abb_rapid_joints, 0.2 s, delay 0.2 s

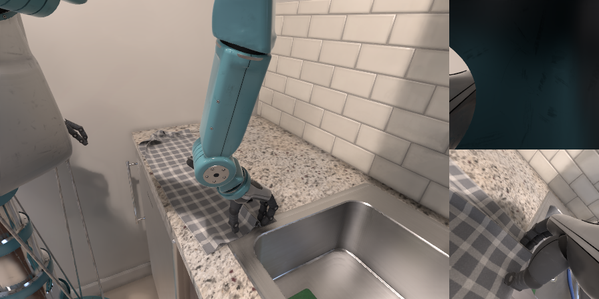R joints -9 100 -70 113 -25 -43 158, 172 -565 931, 0 0 -100, 73 -68 0, 56, tips 15 11 124, 21 82 125, 5 83 125. L joints -10 30 -48 133 -4 -57 19, 251 45 963, 14 -11 -98, -76 63 -18, 96, tips 15 12 123, 21 -106 124, 4 -106 125. Torso joints 476. Camera -243 -619 1324, 85 25 -46, 30 -95 5
T_ROB_R: MoveAbsJ [-8.9,100.1,-70.4,113.1,-25.1,-43.0,157.5], vmax, fine, tool0;
T_ROB_R: g_MoveTo 56.3;
T_ROB_R: Set_thumb [15.2,11.1,124.3];
T_ROB_R: Set_index [21.1,82.3,125.2];
T_ROB_R: Set_middle [4.6,82.7,125.1];
T_ROB_L: MoveAbsJ [-9.8,29.9,-47.8,132.5,-3.6,-56.9,18.8], vmax, fine, tool0;
T_ROB_L: g_MoveTo 96.0;
T_ROB_L: Set_thumb [15.2,12.0,123.1];
T_ROB_L: Set_index [21.2,-105.6,124.2];
T_ROB_L: Set_middle [4.1,-106.2,125.3];
Set_torso [476.0];

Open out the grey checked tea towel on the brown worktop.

T_ROB_R: MoveAbsJ [-8.2,106.6,-68.0,120.3,-20.9,-41.9,153.9], vmax, fine, tool0;
T_ROB_R: g_MoveTo 31.0;
T_ROB_R: Set_thumb [15.8,24.6,123.3];
T_ROB_R: Set_index [21.1,70.5,124.7];
T_ROB_R: Set_middle [4.1,72.6,124.7];
